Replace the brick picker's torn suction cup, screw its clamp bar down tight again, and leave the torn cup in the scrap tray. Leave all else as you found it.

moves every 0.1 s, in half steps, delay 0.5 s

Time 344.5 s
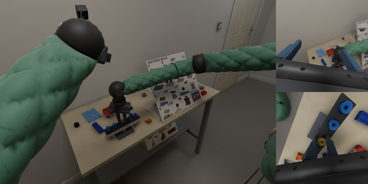C531 R466647405500600500400500507023e585579448 L453535368470535589592536517110e450555201

R504492498500390500500
R504492498500388500500
R504492498500394500500
R504492498500432500500
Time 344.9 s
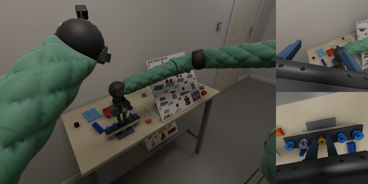C531 R466647405500600500427500431023e584573450 L452535368470535589592536517110e450555202

R504492498500472500500
hold
hold
R504492498500502500515
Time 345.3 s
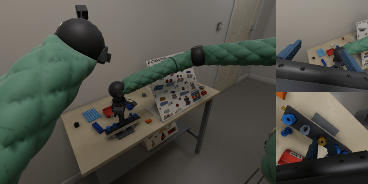C531 R466647405500600500501500400023e582568450 L453535368470535589592536517110e450555201

R504492498500502500509
hold
hold
R502498501500504500500
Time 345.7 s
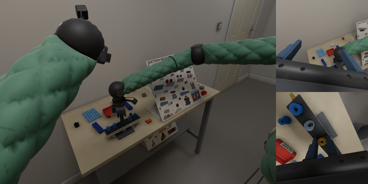C531 R466647405500600500523500403023e582566451 L452535368470535589592536517110e450555201

R502498501500538500500
R502498501500580500500
R503496500500600500500
R504496498500604500500e497532488
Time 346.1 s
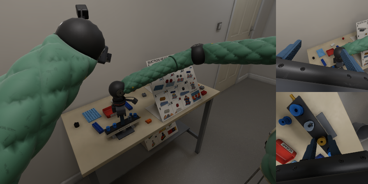C531 R466646405500600500522500402032e582566451 L453535368469535589591536517110e450555201

R504496498500602500500
R503498500500602500500
R502496501502602501500
R503498500502602501500
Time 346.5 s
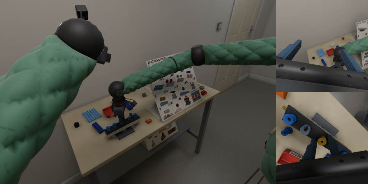C531 R466647405501600500483500401032e582568450 L452535368470535589592536517110e450555202

R504498498500602500500
R503498500500602500500e498536483
R503496500502602501500
R504498498500604500500
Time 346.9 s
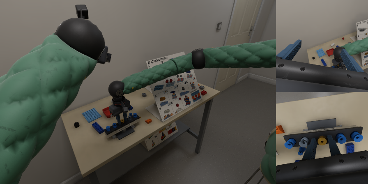C531 R466646405501600500419501442032e583573450 L453535368470535589592536517110e450555202

R503496500499602502500
R503498500500602500500
R503498500502604501500
R501498498502602501500e494536478
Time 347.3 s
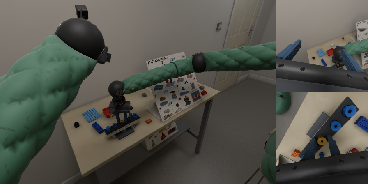C531 R466647405501600500401501515032e584578449 L453535368470535589592536517110e450555202

R503498500500602500500
R503498500500604500500
R503498500500602500500
R503498500500602500500e494540472
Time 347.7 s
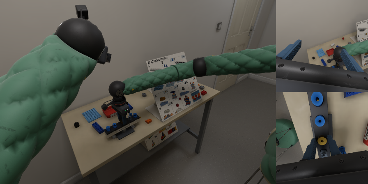C531 R466647405500600499440501580032e586584447 L453535368470535589592536517110e450555202

R503498500502604501500
R503498500500602500500
R503496500500602500500
R503498500500602500500
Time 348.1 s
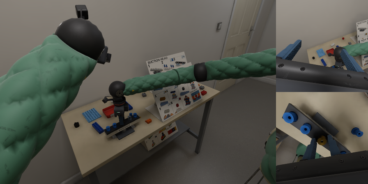C531 R466647405500600500513500599032e587591444 L453535368470535589592536517110e450555202

R503496500501602498500e491538463
R504498498501602498500
R504498498500602500500
R503498500502598501500
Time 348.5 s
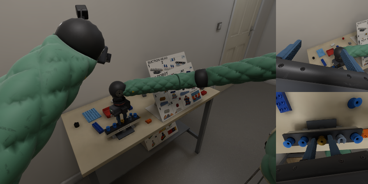C531 R466647405500600499579501561032e588599440 L453535368470535589592536517110e450555202

R503498500502566501500
R503498500500524500500
hold
R503496500500500500468
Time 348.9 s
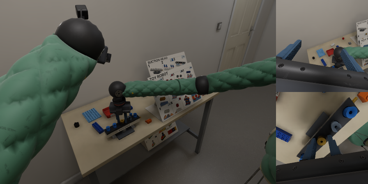C531 R466647405500600500599500489032e588608434 L453535368470535589592536517110e450555202

hold
hold
R504496498
R504496498500494500500
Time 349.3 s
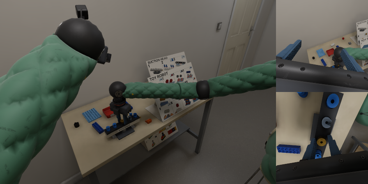C531 R466647405500600500588500452032e589613430 L453535368470535589592536517110e450555202

R504496498500458500500
R504496498500414500500e488466519
R504494498500394500500
R504494498500386500500
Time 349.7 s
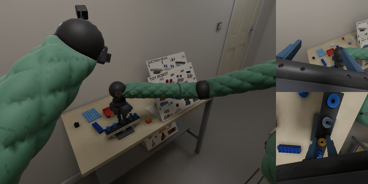C531 R466647405500600500588500452022e589613430 L452535368470535589592536517110e450555202

R504494498500388500500
R504494498500386500500
R504494498502388501500e485460516
R504494498502388501500
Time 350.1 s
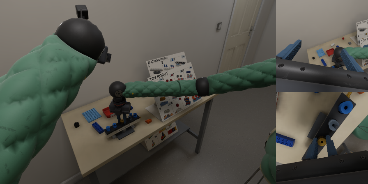C531 R466647405500600500600500492022e589610432 L453535368470535589592536517110e450555202

R504494498500386500500
R504494498500390500500
R506494499500388500500
R506494499500388500500e483470505
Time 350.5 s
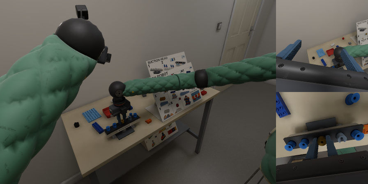C531 R466647405500600500573500568022e588600439 L453535368469535589592536517110e450555202

R506492499500390500500
R504492498500390500500
R504492498500390500500
R504492498500390500500
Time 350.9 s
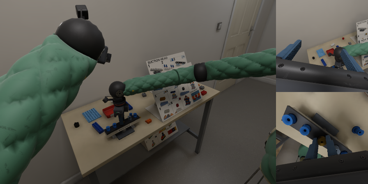C531 R466647405500600500497500600022e587591444 L453535368470535589592536517110e450555201

R506492499500388500500
R506492499500390500500e484478498
R504492501500390500500e485482496
R503492500502388501500
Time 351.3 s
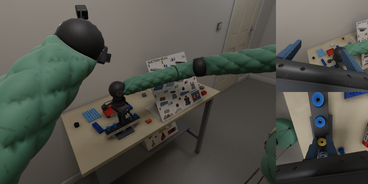C531 R466647405500600499431500572022e586584447 L452535368469535589592536517110e450555202

R503492500502390501500
R503492500500388500500
R503494500500390500500
R503496500500388500500
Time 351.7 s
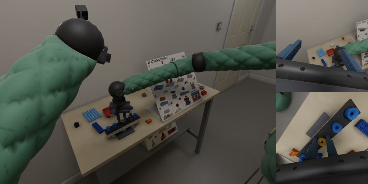C531 R466647405500600499401500488022e584577449 L452535368469535589592536517110e450555201

R503496500500388500500
R503496500500394500500
R503494500500432500500
R503496500500474500500
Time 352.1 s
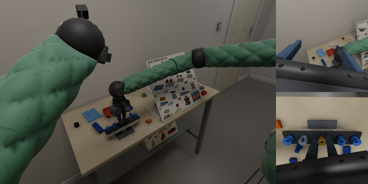C531 R466646405500600500442500418022e583571450 L453535368469535589592536517110e450555202

hold
hold
R503490500
R503482500
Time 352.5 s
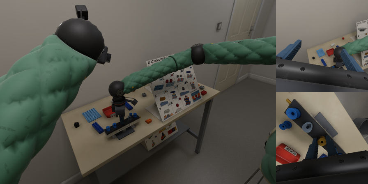C531 R466646405500600500517500401022e582566451 L452535368470535589592536517110e450555202

R503470500
R503462500
R503462500
R504470498e492500494
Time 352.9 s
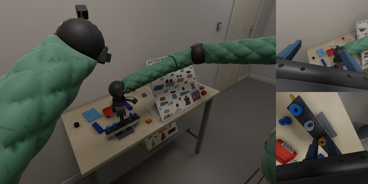C531 R466646405500600500521500402022e582565451 L453535368470535589592536517110e450555202

R503482500
hold
hold
hold
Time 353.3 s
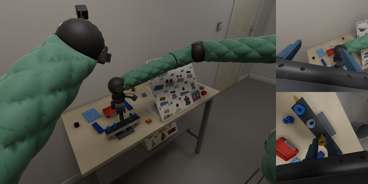C531 R466640405500600500521500402022e582563452 L453535368470535589592536517110e450555202

R507498495500504500500
R509496492500508500500
R513496487500516500500
R516496480500524500500
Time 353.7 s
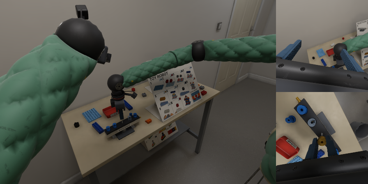C531 R466638405500600500521500402022e582562452 L453535368470535589592536517110e450555202

R520498475500530500500
R521498473500534500500
R522496472500534500500
R522496472500534500500
R524498473500536500500
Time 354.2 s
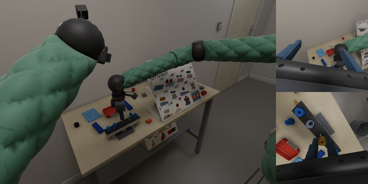C531 R467638404500600500517500401022e583562452 L453535368470535589592536517110e450555202

R523502474500536500500
R517508478499536502500
R514516483500536500500
R511524489500534500500
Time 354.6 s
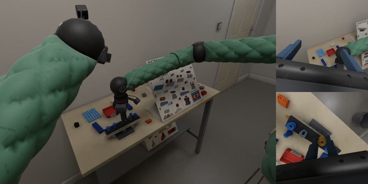C531 R471638398500600500490500400022e584564453 L453535368470535589592536517110e450555202

R510530490500534500500
R509532492500536500500
R506534492502536501500
R507534495500534503500
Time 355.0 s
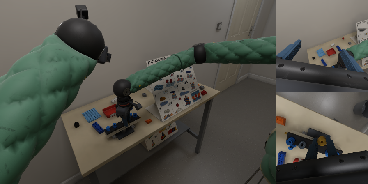C531 R475639392500600500463500407022e585566453 L453535368470535589592536517110e450555202

R507536495499536502500
R505538497500536500500e498544480
R504540498500534500500
R504542498500532500500
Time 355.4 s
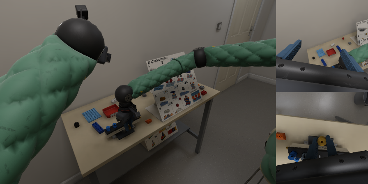C531 R476646390501600500440500420022e585572452 L452535368470535589592536517110e450555202

R504540498500528500500
R503532500502520501500
R502524501502512501500
R504516498500506500500
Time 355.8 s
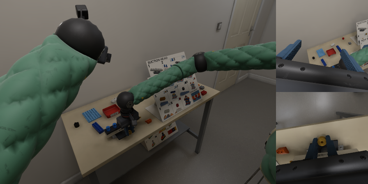C531 R477654389500600500420500439022e586579450 L453535368469535589592536517110e450555202

R504508498
hold
hold
R503498500500500500516
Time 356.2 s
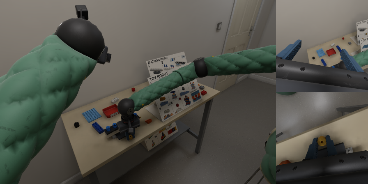C531 R477663389501600500410501456022e587586447 L453535368470535589592536517110e450555202

hold
hold
hold
hold
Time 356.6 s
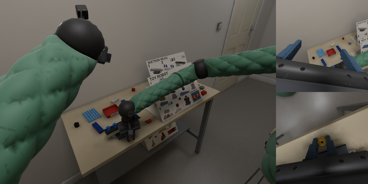C531 R477666389501600500409501460022e587587447 L453535368470535589592536517110e450555202

R503490500499504502500
R503482500499510502506
R502472501500518500500
R500462500500526500500
R501452498500530500500
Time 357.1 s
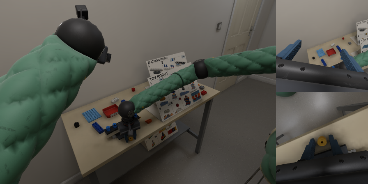C531 R477666389501600500409501460038e587587446 L453535368470535589592536517110e450555202

R503448500500536500506
R502448504500538500500
R501448506500538500504
R498450506500536500500
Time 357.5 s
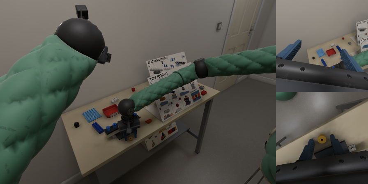C531 R477663389500600500406500467044e588587447 L453535368470535589592536517110e450555202

R497450508500538500500
R497452508500538500500
R495456509500538500500
R493468512500536500500
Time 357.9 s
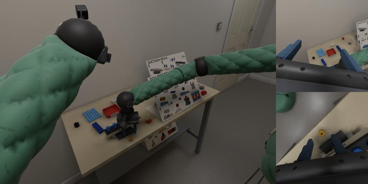C531 R477652389500600500400500495054e588584449 L453535368470535589592536517110e450555202

R491476518500536500500e487504490
R487484523500536500500e489510489
R485492526500538500500e487510487
R483496528502538501500e485508486
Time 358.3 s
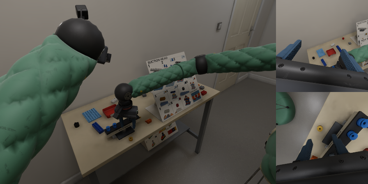C531 R476642391500600500403500524054e588581450 L453535368470535589592536517110e450555202

R482498529502536501500
R483498528500536500500
R485500526500534500500
R486510522502530501500
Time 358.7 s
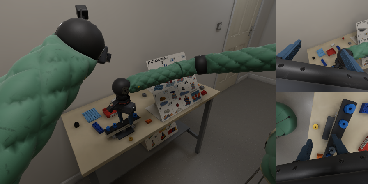C531 R473638395500600499413501550054e588582449 L453535368470535589592536517110e450555202

R489522517502522501500
R495532509500514500500
R501538506500508500500
R502536501
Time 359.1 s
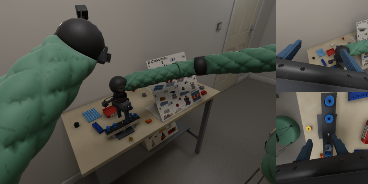C531 R468638401500600499431501572054e587583448 L453535368469535589592536517110e450555202

R503530500
R503522500
R503512500
R503502500
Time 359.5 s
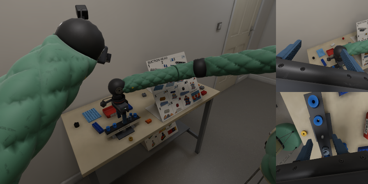C531 R466644405501600500442501582054e586585446 L453535368469535589592536517110e450555202

hold
R503498500500500500460
R503496500500500500460
R503496500500500500460
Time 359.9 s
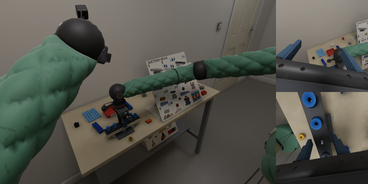C531 R466651405500600500443500582054e586588445 L453535368470535589592536517110e450555202

R503496500500500500460
hold
R503490500
R503482500
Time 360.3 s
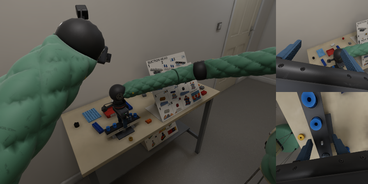C531 R466651405501600500443500582048e586589445 L453535368470535589592536517110e450555202

R503474500
R504468498
R503464500
R503462500
R503464500
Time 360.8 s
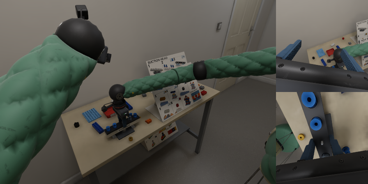C531 R466651405501600500443500582039e586588445 L453535368470535589592536517110e450555202

R503472500
R503484500
R503492500
hold
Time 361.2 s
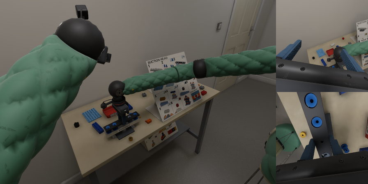C531 R466645405501600500443500582039e586586446 L453535368470535589592536517110e450555202

hold
R515496497 L506508505498504499492
R529494495e512514501 L511522511497510498484
R549494493 L516544522497516495500
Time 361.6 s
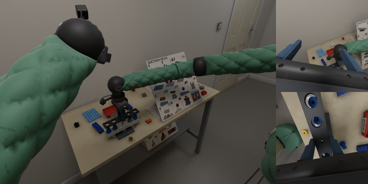C531 R466640405501600500443500582039e585583447 L453535368470535589592536517110e450555202

R567492492 L519564530493520492492
R582490493 L523580538492526491500
R594488497 L527592544490532490492
R598488501500500500500 L525598545489534489500
